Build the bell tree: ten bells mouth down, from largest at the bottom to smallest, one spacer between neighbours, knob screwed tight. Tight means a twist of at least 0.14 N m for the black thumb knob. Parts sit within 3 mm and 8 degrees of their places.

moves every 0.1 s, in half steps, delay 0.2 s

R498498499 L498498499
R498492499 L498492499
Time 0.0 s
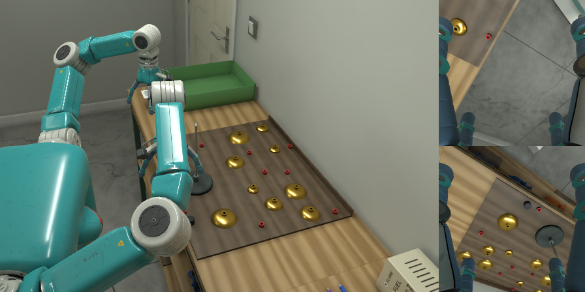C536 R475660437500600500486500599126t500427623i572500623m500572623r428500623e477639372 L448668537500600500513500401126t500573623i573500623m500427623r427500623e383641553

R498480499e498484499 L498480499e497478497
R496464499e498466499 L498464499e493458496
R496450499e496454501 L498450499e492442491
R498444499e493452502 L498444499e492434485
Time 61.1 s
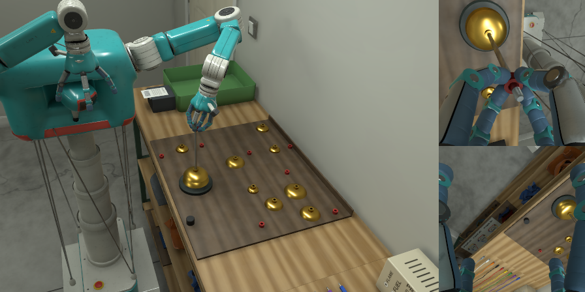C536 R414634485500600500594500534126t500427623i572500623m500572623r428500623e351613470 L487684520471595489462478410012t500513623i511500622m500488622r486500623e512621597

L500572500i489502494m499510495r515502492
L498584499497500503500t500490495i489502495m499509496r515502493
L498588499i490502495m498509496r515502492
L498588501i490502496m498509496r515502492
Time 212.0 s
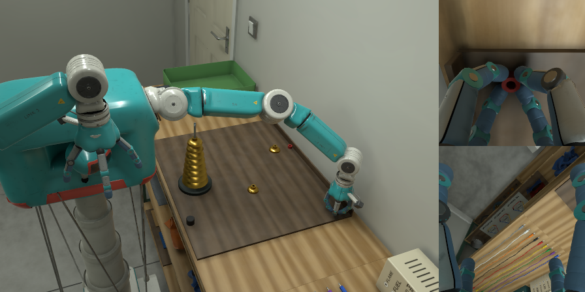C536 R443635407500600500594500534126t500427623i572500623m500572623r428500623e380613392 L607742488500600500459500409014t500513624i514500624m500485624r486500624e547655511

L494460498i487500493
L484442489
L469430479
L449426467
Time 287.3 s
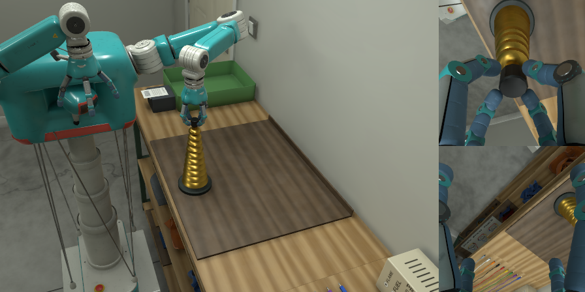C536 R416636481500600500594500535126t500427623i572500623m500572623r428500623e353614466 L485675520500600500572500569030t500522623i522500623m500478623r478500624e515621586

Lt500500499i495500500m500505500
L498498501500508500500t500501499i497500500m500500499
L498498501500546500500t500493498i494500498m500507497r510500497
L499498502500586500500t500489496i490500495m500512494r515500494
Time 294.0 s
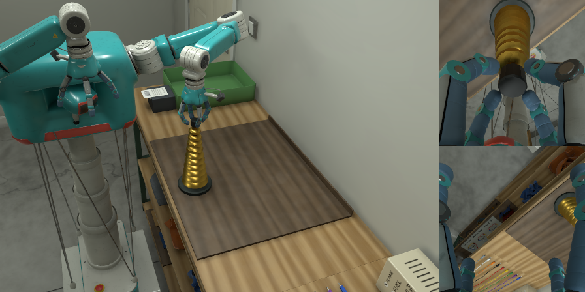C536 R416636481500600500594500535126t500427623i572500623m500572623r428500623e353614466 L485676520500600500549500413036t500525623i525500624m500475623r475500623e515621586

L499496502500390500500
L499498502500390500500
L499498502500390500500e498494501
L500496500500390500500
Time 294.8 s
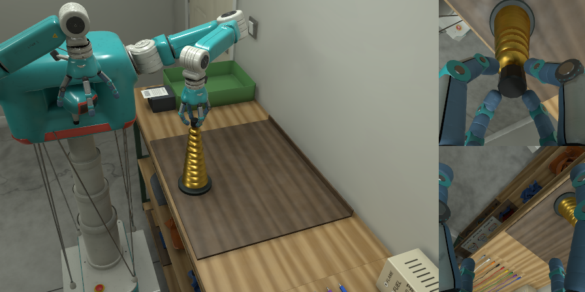C536 R416636481500600500594500535126t500427623i572500623m500572623r428500623e353614466 L485676520500600500584500554036t500525623i525500624m500475623r475500623e515620587

hold
hold
Lt500495500i495500500m500505500r504500500
Lt500494500i494500500r505500500
Lt500494500i494500500m500505500r505500500
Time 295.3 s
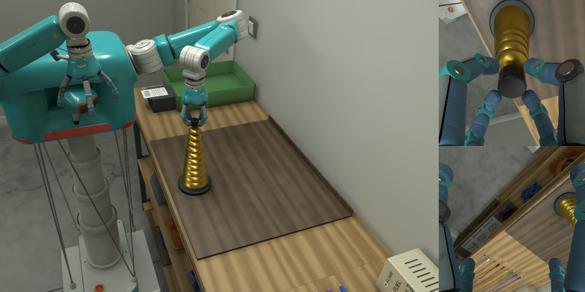C536 R416636481500600500594500535126t500427623i572500623m500572623r428500623e353614466 L485676520500600500572500569036t500525623i525500624m500475623r475500623e515620587

Lt500494500i494500500m500506500r505500500
Li494500500m500506500r505500500
Lt500498499i497500499m500502499r502500499
Lt500494496i491500495m500509495r508500496
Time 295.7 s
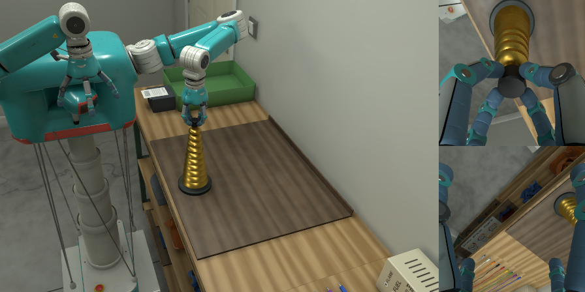C536 R416636481500600500594500535126t500427623i572500623m500572623r428500623e353614466 L485676520500600500572500569025t500519624i519500624m500480624r480500624e515620587

Lt500489494i486500492m500515492r514500493
L498498499500508500500t500487493i483500490m500518490r518500491
L498496499500546500500t500488494i483500491m500517491
L498496501500586500500m500516492r516500492
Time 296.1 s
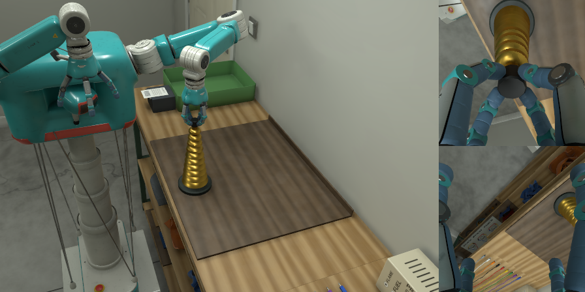C536 R416636481500600500594500535126t500427623i572500623m500572623r428500623e353614466 L485676520500600500573500569022t500517623i517500623m500482623r481500623e515621587

L498494501498606499500
L498494501498610499500
L498496501500610500500
L498494501500610500500e498494499
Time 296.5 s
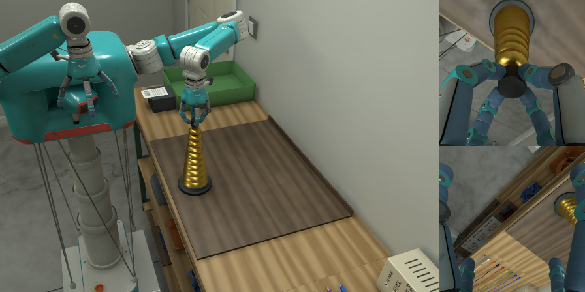C536 R416636481500600500594500535126t500427623i572500623m500572623r428500623e353614466 L485676520500600500599500513022t500517623i517500623m500482623r482500623e515621586

L498494501500610500500
L498494501500608500500
L497496503500608500500
L497496503500610500500
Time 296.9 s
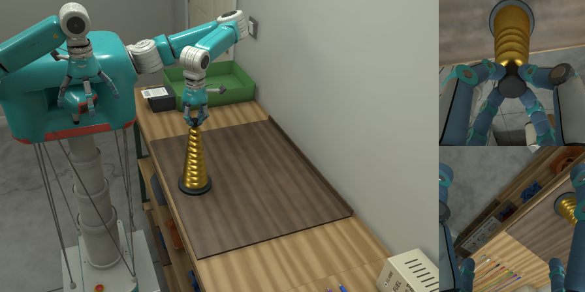C536 R416636481500600500594500535126t500427623i572500623m500572623r428500623e353614466 L485676520500600500577500436022t500517623i517500623m500482623r482500623e515620587

L497494503500610500500
L497494503500610500500
L497496503500610500500
L497496503500610500500
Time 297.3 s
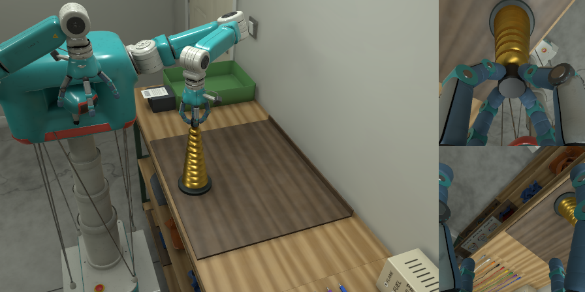C536 R416636481500600500594500535126t500427623i572500623m500572623r428500623e353614466 L485676520500600500507500400022t500517623i517500623m500482623r482500623e515621586

L497494503500610500500
L499494504500610500500
L499494504500610500500e497494503
L499496504500608500500
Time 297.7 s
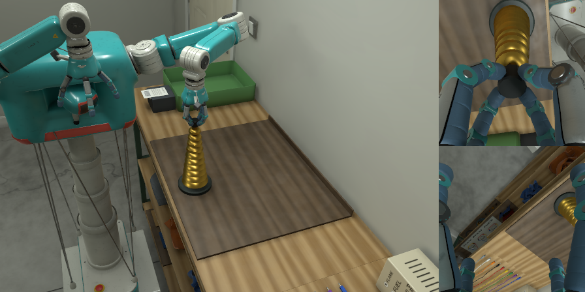C536 R416636481500600500594500535126t500427623i572500623m500572623r428500623e353614466 L485676520500600500432500427022t500517623i517500623m500482623r482500623e515622586

L499496504500608500500
L499496504500610500500
L499496504500610500500t500489495i485501493m500514493r514501493
L499496504500610500500t500488494i483501491m500516492r516501492
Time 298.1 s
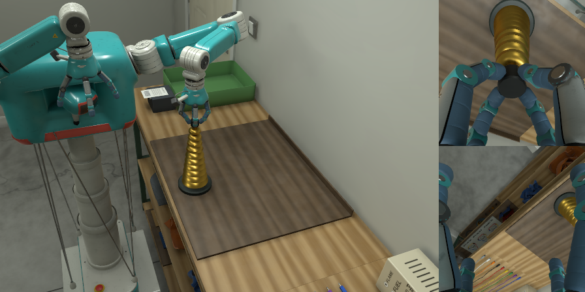C536 R416636481500600500594500535126t500427623i572500623m500572623r428500623e353614466 L485676520500600500400500499022t500517623i517500623m500482623r482500623e515621586

L499496504500610500500t500490495i486501493m500514494r513501494
L499496504500610500500t500491496i487501494m500512495r512501495
L499496504500610500500i488501494m500511495r511501495
L499496504500610500500i487501494m500512495r512501495
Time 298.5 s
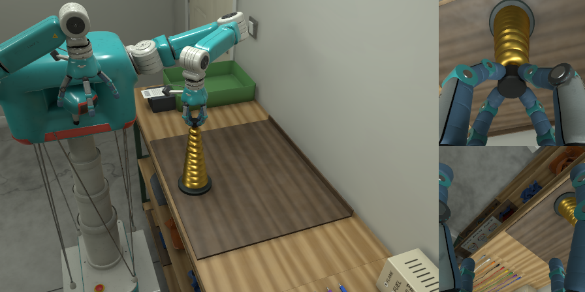C536 R416636481500600500594500535126t500427623i572500623m500572623r428500623e353614466 L485676520500600500431500573022t500517623i517500623m500482623r482500623e515622586

L499496502500610500500t500490495i485501493m500514493r514501493
L499496502500602500500t500491496i487501494m500513495r512501495e499494502
L499496502500564500500t500490496i486501494m500513494r513501494
Li486501493r513501494
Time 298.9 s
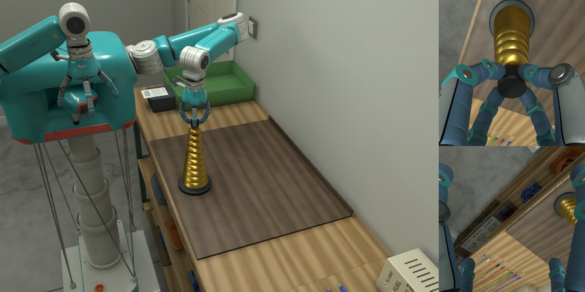C536 R416636481500600500594500535126t500427623i572500623m500572623r428500623e353614466 L485676520500600500506500600022t500517623i517500623m500482623r482500623e515622586

Li486501493r513501494
Li486501493r513501494
Lt500492497i489501496m500510496r510501496
Lt500497499i496500499m500504499r503500499
Lt500501500i501500500m500499500r499500500
Lt500502500i502500500m500498500r498500500
Lt500503500i503500500m500497500r497500500
Lt500504500i504500500m500496500r496500500
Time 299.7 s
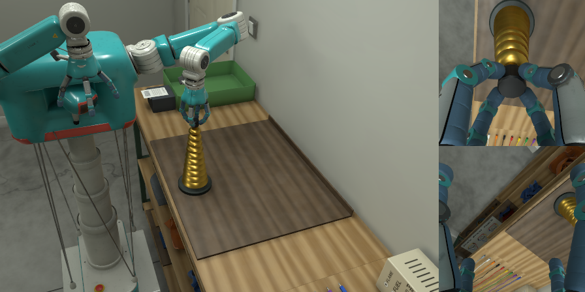C536 R416636481500600500594500535126t500427623i572500623m500572623r428500623e353614466 L485676520500600500524500597025t500519624i519500624m500480624r480500623e515621586

Lt500505500i505500500m500495500r495500500
Lm500497500r497500500
hold
hold
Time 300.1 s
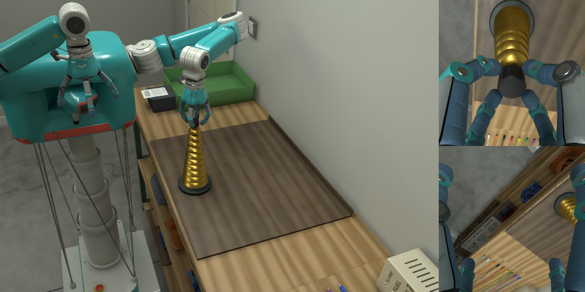C536 R416636481500600500594500535126t500427623i572500623m500572623r428500623e353614466 L485676520500600500524500597034t500524624i523500624m500476623r476500623e515621586

L499496502498494499500
L499496502498456499500
L499496502500414500500
L499496502500394500500
L500498500500392500500
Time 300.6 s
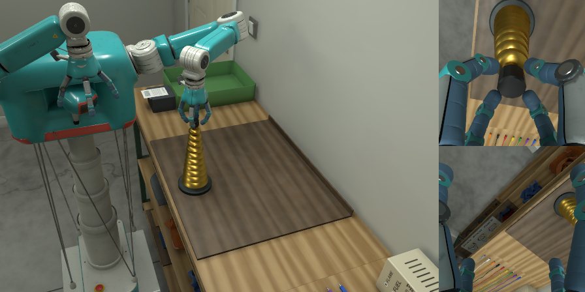C536 R416636481500600500594500535126t500427623i572500623m500572623r428500623e353614466 L485676520500600499511501599036t500525624i525500624m500475624r475500623e515621587

L500498500500392500500
L499496502500390500500
L499496502500390500500
L499496502500390500500
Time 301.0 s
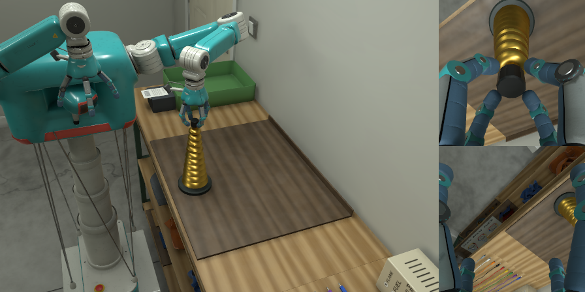C536 R416636481500600500594500535126t500427623i572500623m500572623r428500623e353614466 L485676520500600500436500577036t500525624i525500624m500475624r475500623e515622586

L499498502500390500500
L499498502500390500500
L498496501498392499500e497492503
L498496501498392499500
